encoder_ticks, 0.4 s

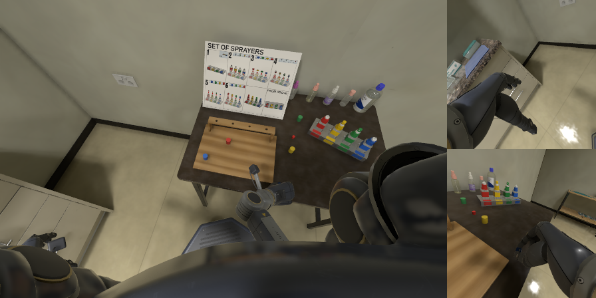R joints 14 -34 -26 101 -73 -78 138, 256 -276 48, 40 -27 -88, -17 -96 22, 1, tips 16 36 124, 16 59 125, 7 44 65, -10 42 58, -22 41 53. L joints 49 -22 32 130 32 -79 -32, 179 431 164, 0 0 -100, -77 -64 0, 96, tips 15 12 123, 21 -106 124, 4 -106 125, -13 -107 122, -28 -104 102. Torso joints 651. Base. Camera 94 -14 743, 46 -10 -88, -21 -98 0
2203,1656,1748,3193,1219,1161,3613,1,16,36,124,16,59,125,7,44,65,-10,42,58,-22,41,53,2602,1796,2408,3524,2415,1149,1680,96,15,12,123,21,-106,124,4,-106,125,-13,-107,122,-28,-104,102,651,0,0,2048

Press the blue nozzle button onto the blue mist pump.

2187,1705,1821,3175,1209,1175,3396,0,17,42,123,17,52,123,7,44,66,-11,43,58,-21,41,52,2602,1796,2408,3524,2415,1149,1680,96,15,12,123,21,-106,124,4,-106,125,-13,-107,122,-28,-104,102,651,0,0,2048
